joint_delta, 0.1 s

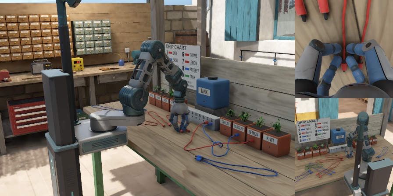R joints 37 -49 23 122 0 35 73, 514 -34 857, 0 0 -100, 48 -87 0, 22, tips 0 -21 157, 21 0 157, 0 20 157, -20 0 157. Torso joints 594. Base. Camera -435 -1427 1466, 45 86 -24, 88 -48 -3

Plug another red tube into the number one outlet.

R500500508501501492499492t500504500i496500500m500496500r504500500 B500500500
